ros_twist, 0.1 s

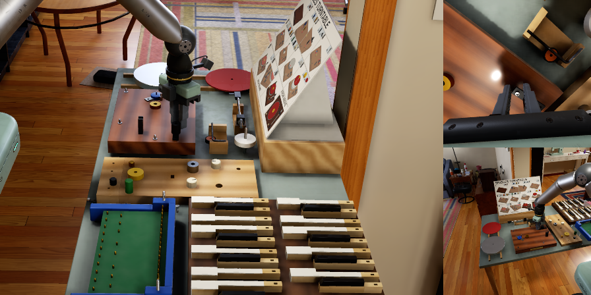R 525 269 826, 0 0 -100, 67 -75 0, 21. Base. Camera 544 -1274 1673, 5 86 -51, 100 -3 5

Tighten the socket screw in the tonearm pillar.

twist: {linear: {x: -0.015, y: 0.005, z: 0.000}, angular: {x: 0.00, y: 0.01, z: 2.13}}
gripper: {position: 0.021}
cmd_vel: {linear: {x: 0.000, y: 0.000}, angular: {z: 0.00}}
